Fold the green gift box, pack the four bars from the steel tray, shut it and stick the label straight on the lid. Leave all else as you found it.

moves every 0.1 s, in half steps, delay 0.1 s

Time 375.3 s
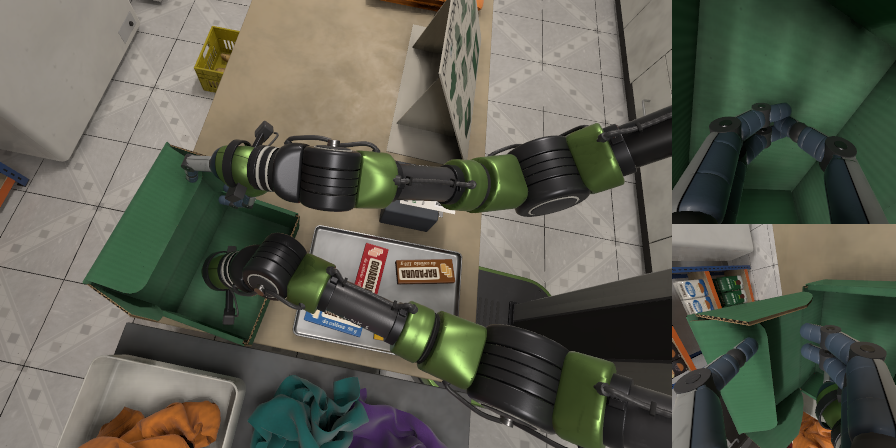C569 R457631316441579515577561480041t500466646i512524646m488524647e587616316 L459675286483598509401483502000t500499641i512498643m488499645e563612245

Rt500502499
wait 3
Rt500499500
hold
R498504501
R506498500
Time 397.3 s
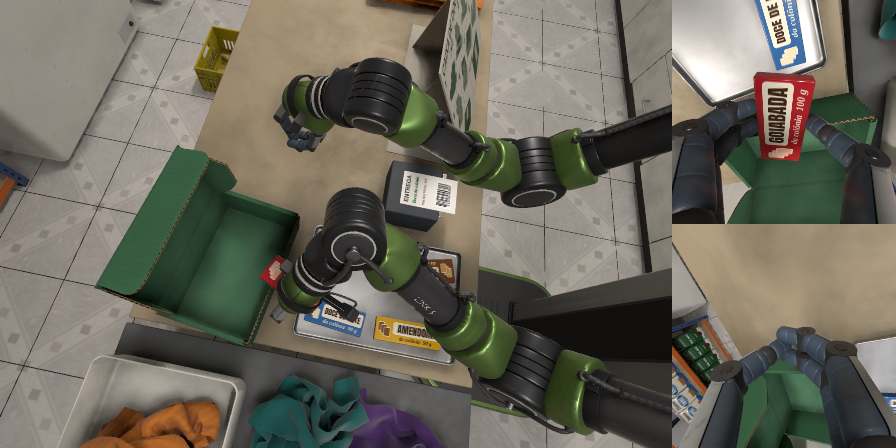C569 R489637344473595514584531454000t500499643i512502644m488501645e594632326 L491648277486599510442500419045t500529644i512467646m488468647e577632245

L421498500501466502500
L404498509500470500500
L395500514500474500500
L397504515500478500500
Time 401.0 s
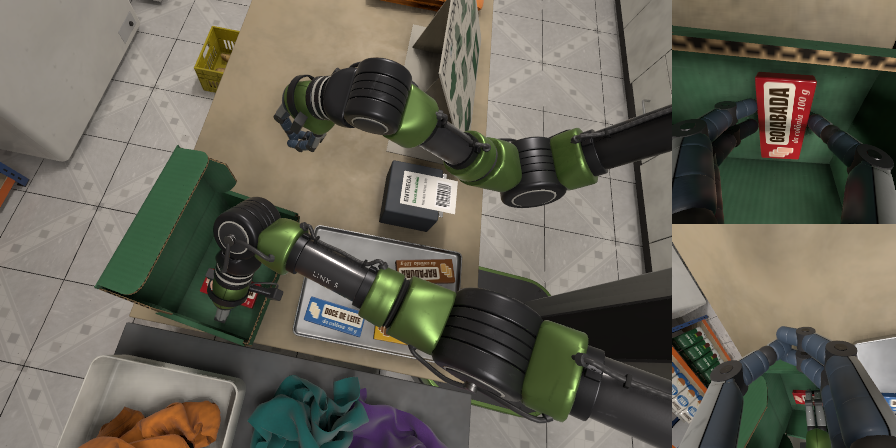C569 R489637344473595514584531454000t500499643i512502644m488501645e594632326 L460674280483598506468500405051t500533645i512465646m488466647e551604255

Lt500505500i500495501
hold
hold
Lt500501500
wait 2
L506476498i500498500
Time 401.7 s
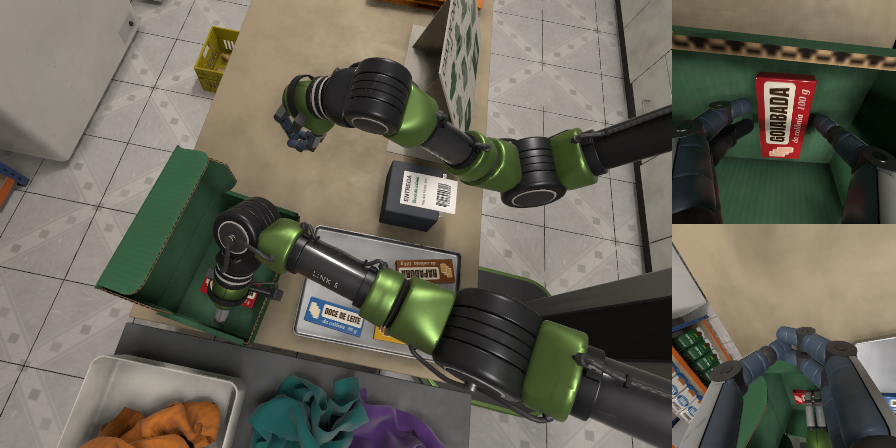C569 R489637344473595514584531454000t500499643i512502644m488501645e594632326 L460674280483598506468500405061t500539645i512460647m488462647e551604255

L505452496
L505436496i500501500
L506436498i500503500
L510436496
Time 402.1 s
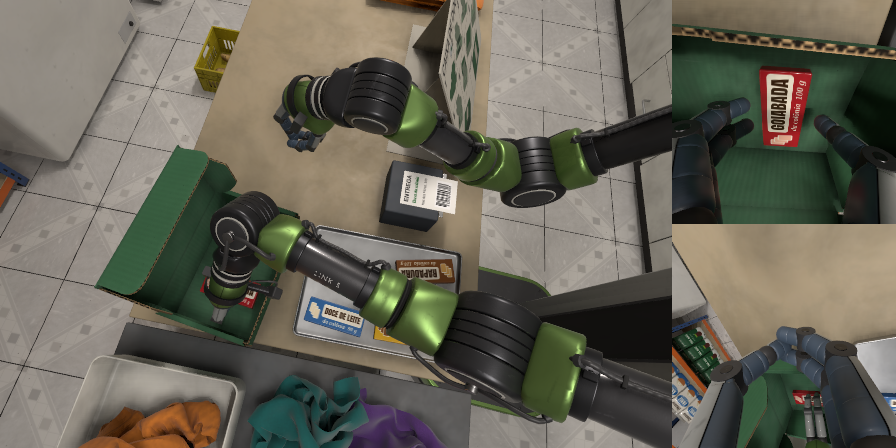C569 R489637344473595514584531454000t500499643i512502644m488501645e594632326 L461667280483598506468500405062t500539645i512459647m488462647e553606254

L515436495
L519436494
L518440493
L513458494
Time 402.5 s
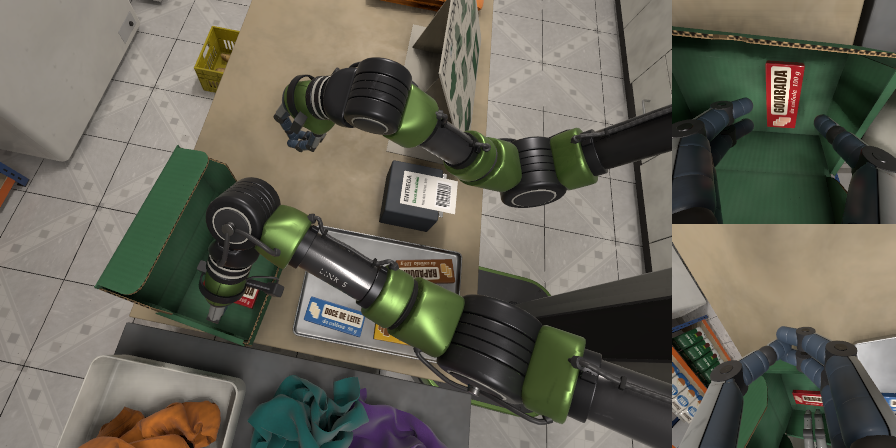C569 R489637344473595514584531454000t500499643i512502644m488501645e594632326 L463656280483598506468500405061t500539645i512461647m488462647e554609253

hold
L504494499
hold
hold
L529494494506500500500
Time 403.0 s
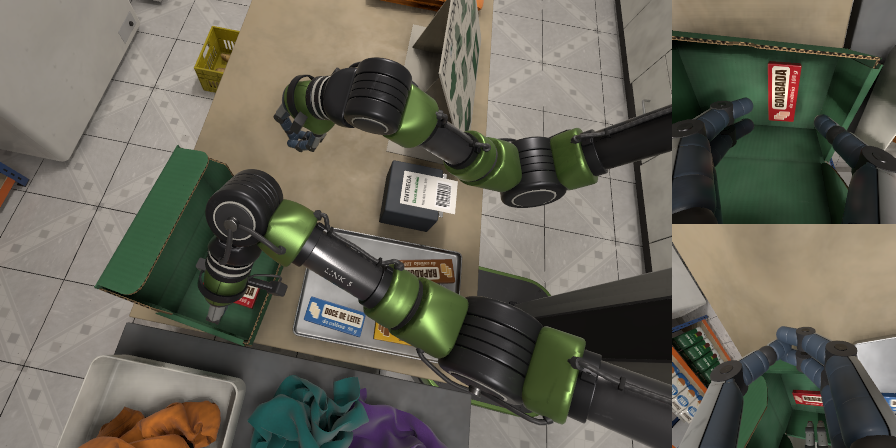C569 R489637344473595514584531454000t500499643i512502644m488501645e594632326 L464651279483598506468500405061t500539645i512461647m488462647e555610253

L558490487511498504500
L581488480514498504500
L588490477514498504500
L594500477513500502500
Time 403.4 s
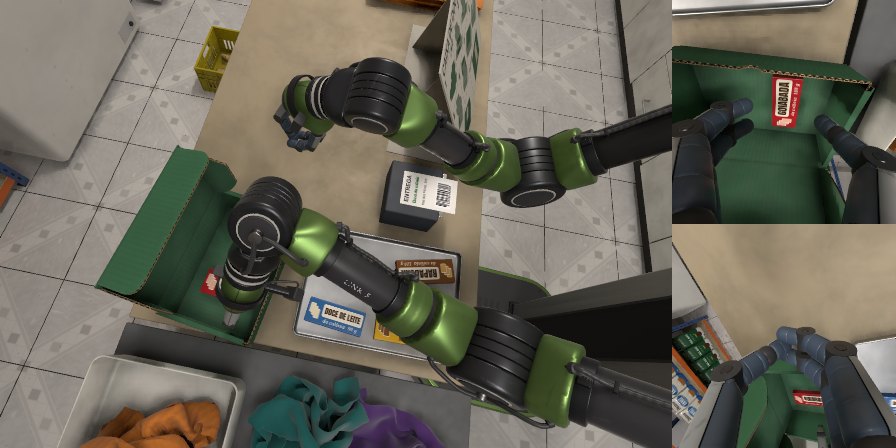C569 R489637344473595514584531454000t500499643i512502644m488501645e594632326 L472650278481598511469505405061t500539645i512461647m488462647e561619250

L598514479508500501500
L598522479507500499500
L595526479506498500500
L585530479502498499500
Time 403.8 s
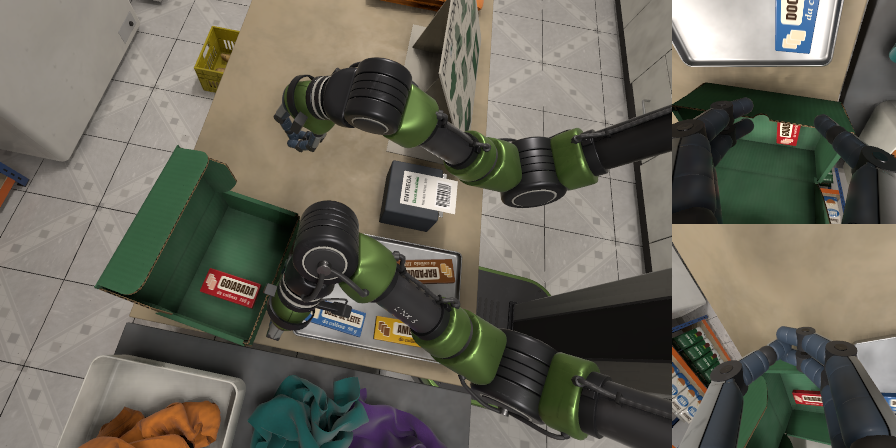C569 R489637344473595514584531454000t500499643i512502644m488501645e594632326 L489651274480596517469510406061t500539645i512461647m488462647e575632244

L574536481
L566540485496500495500
L563544488495500494500
L563544488495500494500
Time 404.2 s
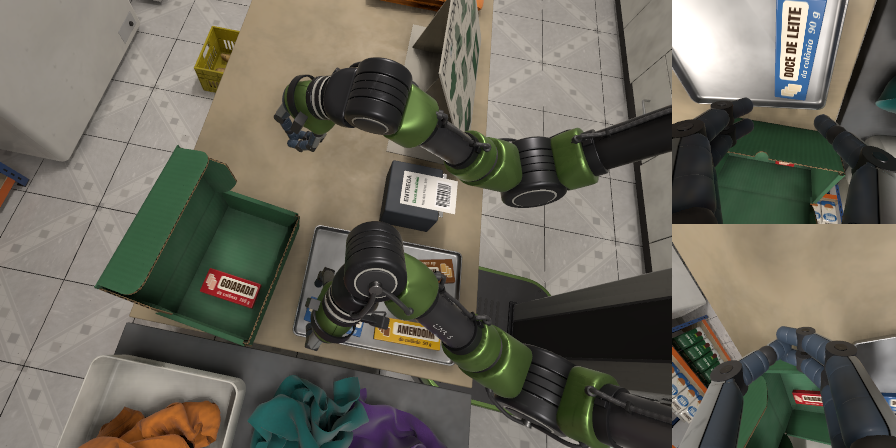C569 R489637344473595514584531454000t500499643i512502644m488501645e594632326 L503658271480597517470511405061t500539645i512461647m488462647e586639239

L562540489495498494500
L545526490
hold
hold
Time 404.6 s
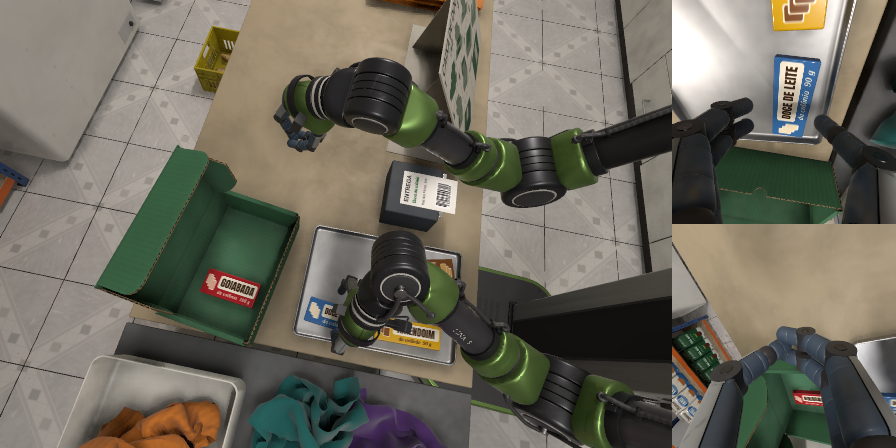C569 R489637344473595514584531454000t500499643i512502644m488501645e594632326 L513665269483598514471509405061t500539645i512461647m488462647e594643235

hold
hold
hold
L504508502496500498500
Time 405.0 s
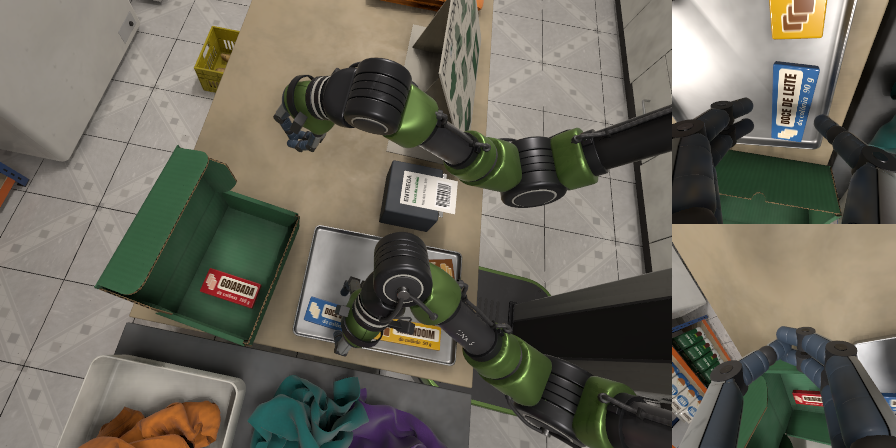C569 R489637344473595514584531454000t500499643i512502644m488501645e594632326 L514665268484598514471509405061t500539645i512461647m488462647e595643235

L504520505492500497500
L504526505490500495500
L504528505490500495500
L503524503
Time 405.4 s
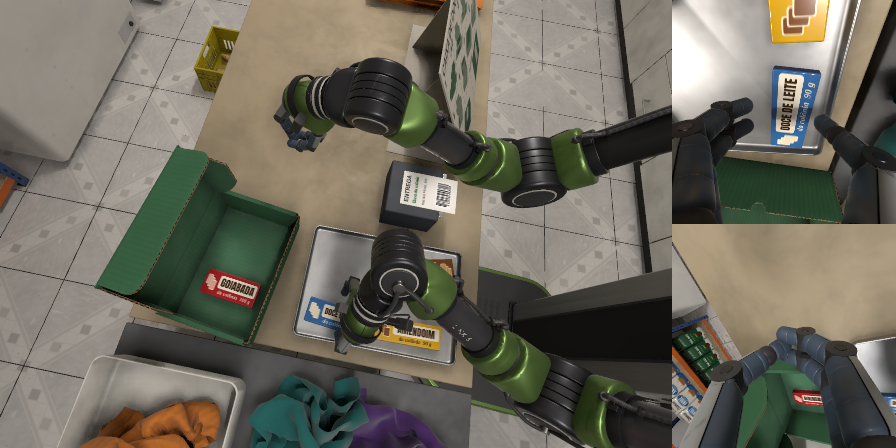C569 R489637344473595514584531454000t500499643i512502644m488501645e594632326 L514668269486598510471506404061t500539645i512461647m488462647e595643236

L503522503
L502518506
L504516507
L504510507
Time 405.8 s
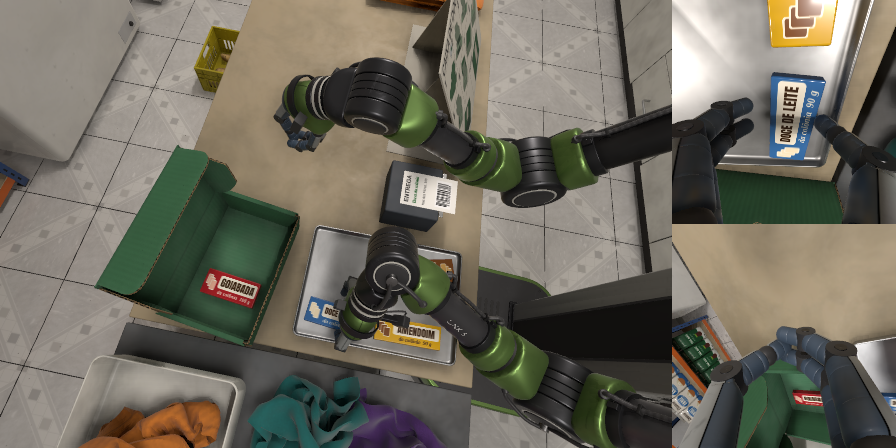C569 R489637344473595514584531454000t500499643i512502644m488501645e594632326 L514672269487599507471503404061t500540645i512461647m488462647e595643236

hold
hold
hold
Lt500496500i500504500m500504500
Lt500495500i500505500m500505500
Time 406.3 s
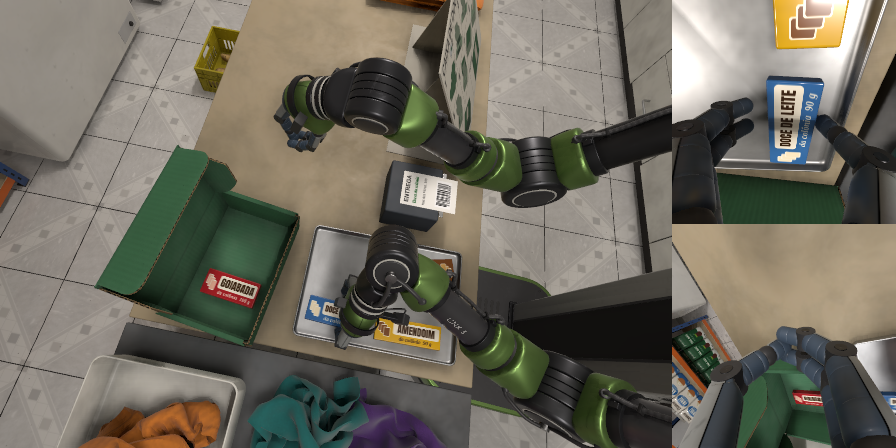C569 R489637344473595514584531455000t500499643i512502644m488501645e594632326 L514674270487599507471503404062t500540645i512461647m488462647e595643237

Li500505500m500505500
Lt500495500i500505500m500505500
Lt500495500i500505500m500505500
Lt500495500i500505500m500505500
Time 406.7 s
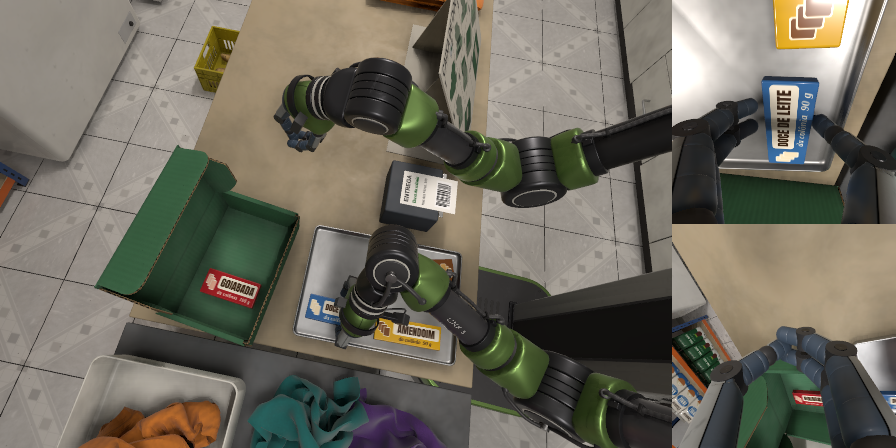C569 R489637344473595514584531454000t500499643i512502644m488501645e594632326 L514674270487599507471503404053t500537645i512467647m488467647e595643237

Lt500495500i500505500m500505500
Lt500500501i500505500m500505500
Lt500501500i500500499m500505500
Lt500496499i500503499m500502499
Lt500489497i500507498m500506498
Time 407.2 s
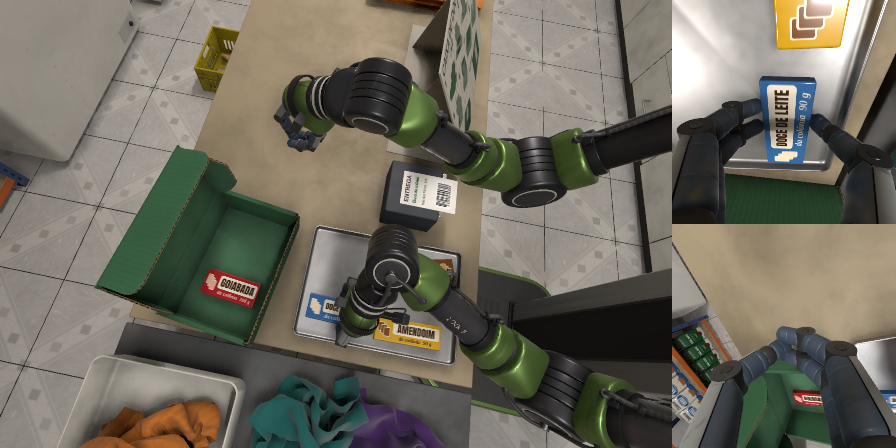C569 R489637344473595514584531454000t500499643i512502644m488501645e594632326 L515674271487599507471503404046t500535646i512471647m488473647e595643237

Lt500482496i500512498m500510497
L502498499i500513497m500511497
L500486500m500512497
L501472502t500484496
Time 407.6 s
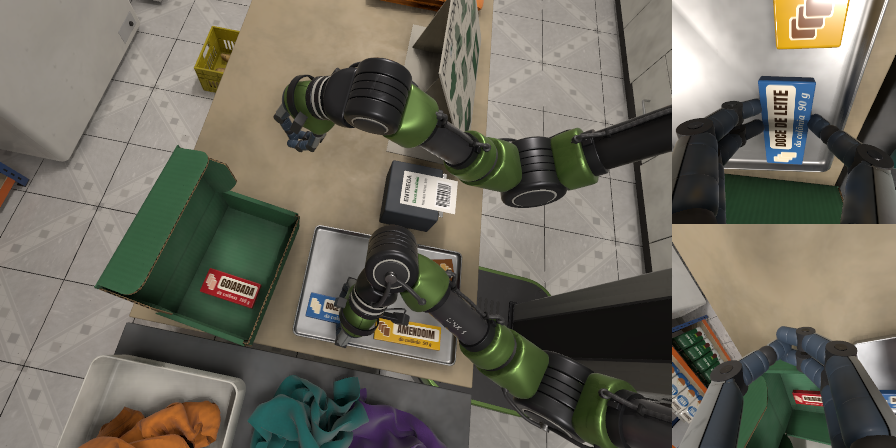C569 R489637344473595514584531454000t500499643i512502644m488501645e594632326 L514674270487599508471504404043t500532645i512471646m488473646e595643237

L497460503504500505500
L495458504509502508500
L496458501512502508500
L494458500513502509500
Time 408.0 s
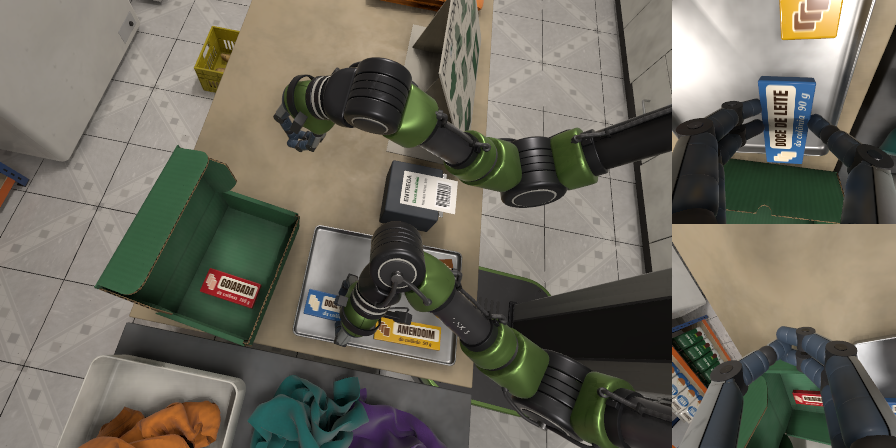C569 R489637344473595514584531454000t500499643i512502644m488501645e594632326 L514667271484598511470506405043t500532645i512471646m488473646e594643237

L480448501511502509500
L466438503508502506500
L456428507507502505500
L453432506504502505500
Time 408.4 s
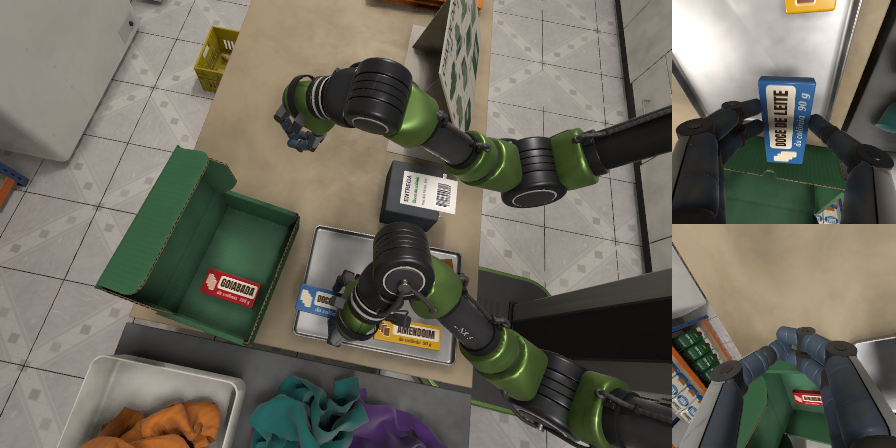C569 R489637344473595514584531455000t500499643i512502644m488501645e594632326 L509658272480596517469511406043t500532645i512471646m488473646e592642237

L436446508500502503500
L414462511497504500500
L401474514495504497500
L398482517492506497500
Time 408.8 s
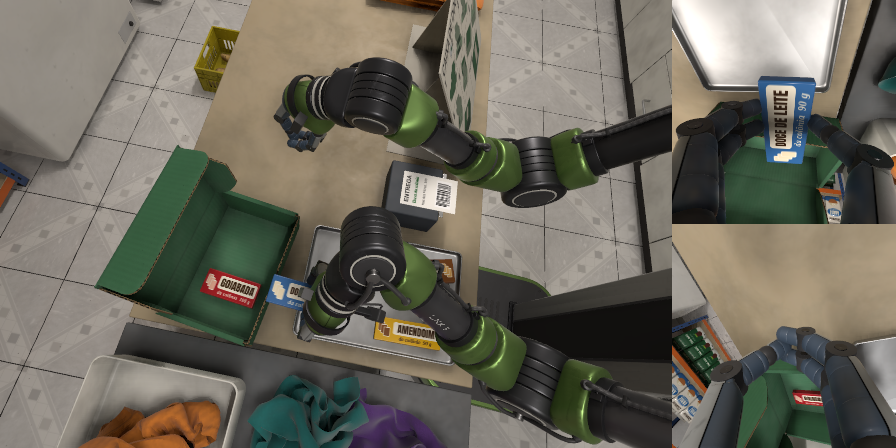C569 R489637344473595514584531454000t500499643i512502644m488501645e594632326 L496649274480596518467510406043t500532645i512471646m488473646e581636242

L399488521492506497500
L399496524490508498500
L397500525489508496500
L402504524489508496500
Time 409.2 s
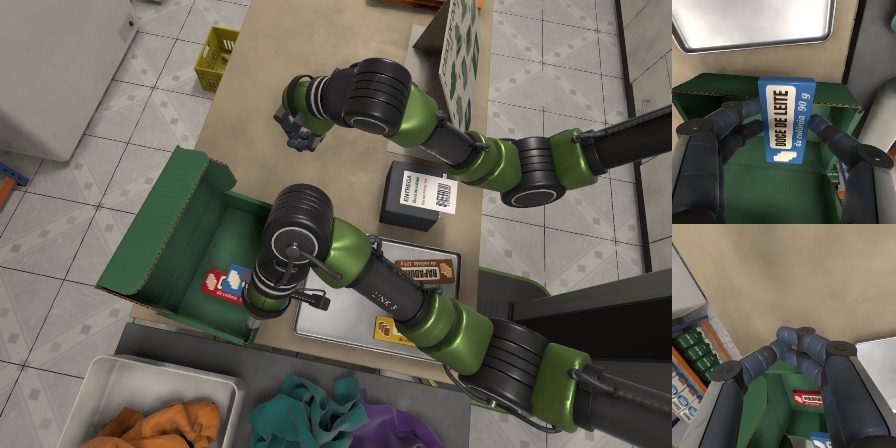C569 R489637344473595514584531454000t500499643i512502644m488501645e594632326 L477648277484598513463506407043t500532645i512471646m488473646e566624248

L428510517
L457520511
L478526506
L487528503
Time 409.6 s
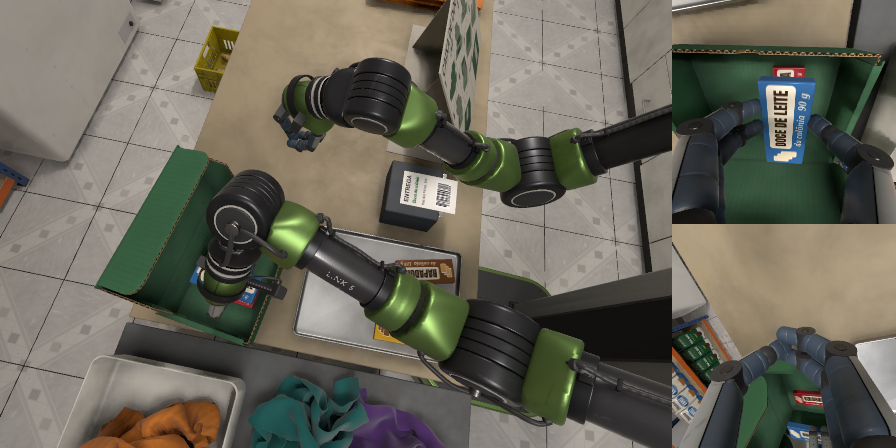C569 R489637344473595514584531454000t500499643i512502644m488501645e594632326 L465651280486599509461503408043t500532645i512471646m488473646e556611252

L493536501
L497546500
L500552500
L500550500
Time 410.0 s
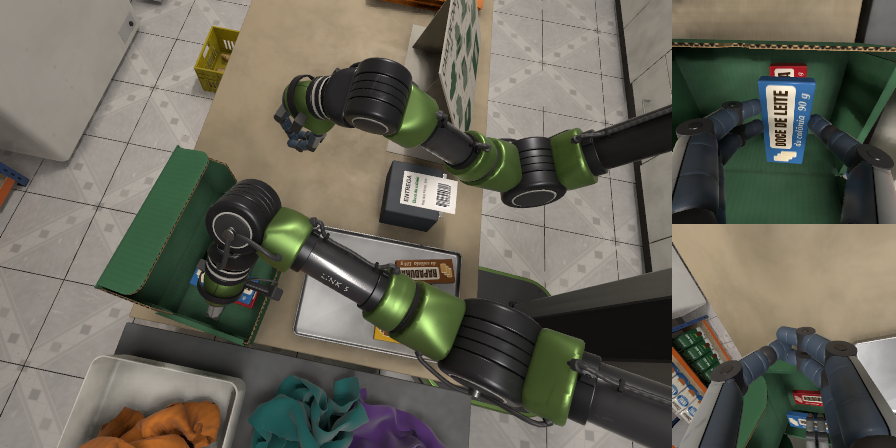C569 R489637344473595514584531455000t500499643i512502644m488501645e594632326 L463658281486599509461503408043t500532645i512471646m488473646e555610252

L501534502
hold
L503502500
hold
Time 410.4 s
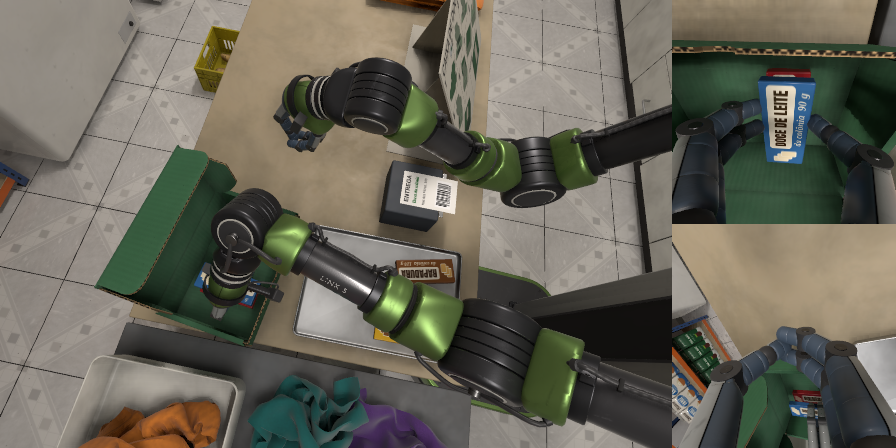C569 R489637344473595514584531454000t500499643i512502644m488501645e594632326 L463664281486599509461503408043t500532645i512471646m488473646e555610252

hold
L502508499
L502518499
L502522499
L502522499
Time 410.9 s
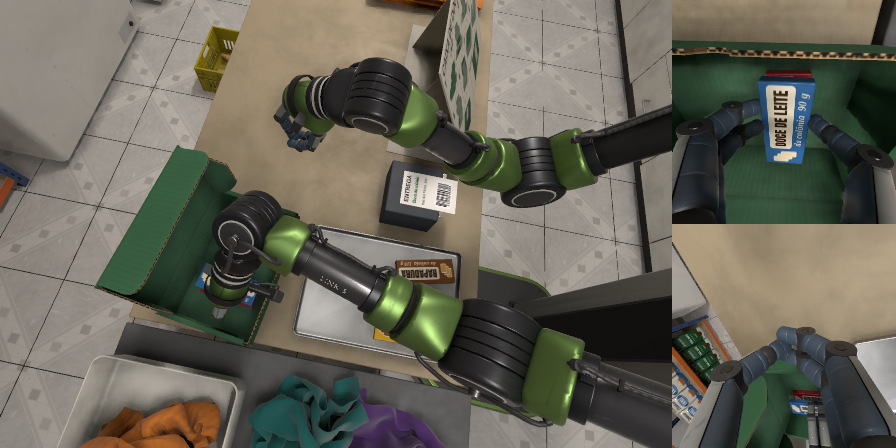C569 R489637344473595514584531454000t500499643i512502644m488501645e594632326 L462666281486599509461503408043t500532645i512471646m488473646e555610252

L500518500
L500514500
hold
hold
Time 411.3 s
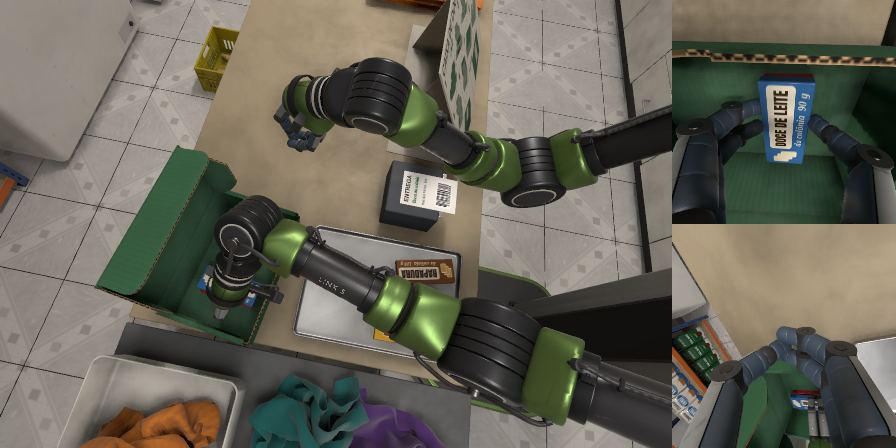C569 R489637344473595514584531454000t500499643i512502644m488501645e594632326 L462670281486599509461503408043t500532645i512471646m488473646e554609253

hold
Lt500488498i500510498m500510498
Lt500496499i500504499m500503499
Lt500501500i500499500m500499500
Lt500502500i500498500m500498500
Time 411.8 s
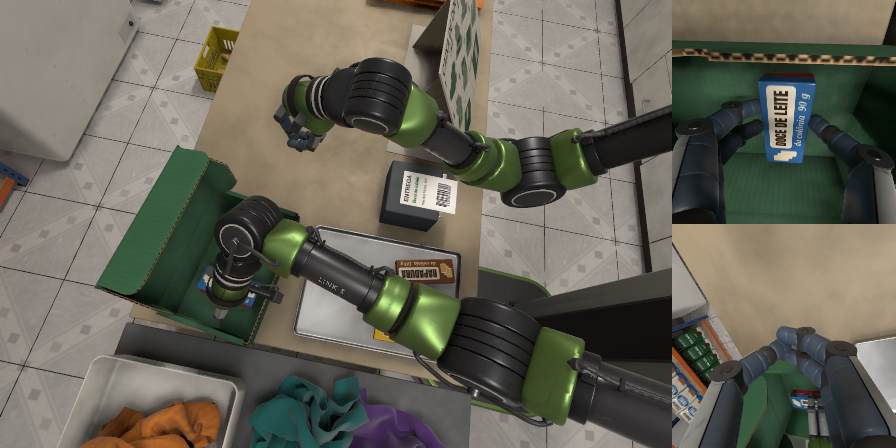C569 R489637344473595514584531454000t500499643i512502644m488501645e594632326 L462670281485598509461503408044t500533645i512471646m488472647e554609253

Lt500503500i500497500m500497500
L504498499t500504500i500496500m500496500
Lt500505500i500494500m500493500
Lt500502500m500494500
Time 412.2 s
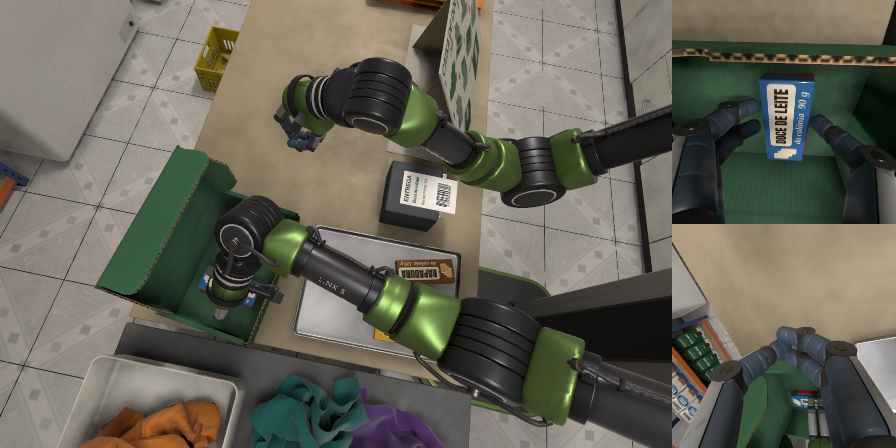C569 R489637344473595514584531454000t500499643i512502644m488501645e594632326 L462670281485598509461503408052t500537645i512467646m488469647e554609253

hold
Lt500500501
hold
Lm500499500
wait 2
L503474497
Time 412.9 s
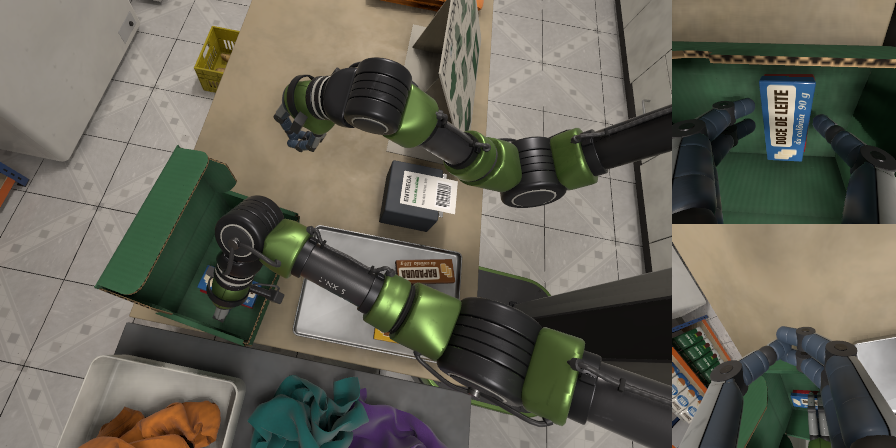C569 R489637344473595514584531454000t500499643i512502644m488501645e594632326 L462670281485598509461503408058t500538646i512463646m488463647e554609253

L503450497
L505430496
L510424494
L526422488
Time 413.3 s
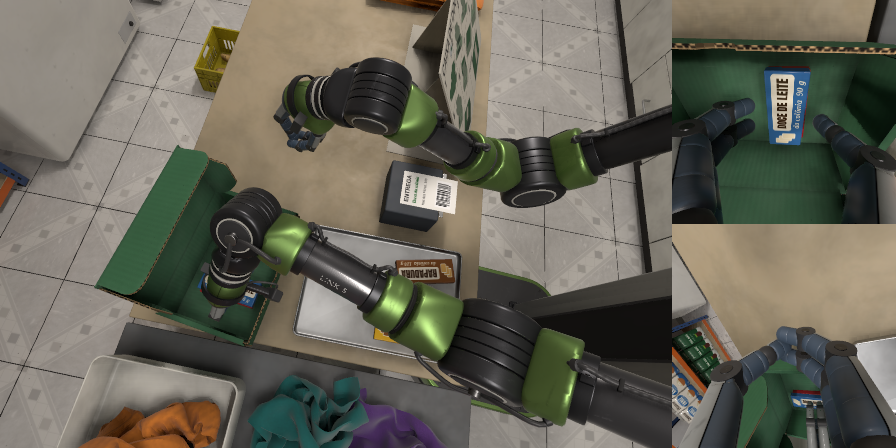C569 R489637344473595514584531454000t500499643i512502644m488501645e594632326 L462661281485598509461503408058t500538646i512463646m488463646e555610252

L541428483
L536452487
hold
hold
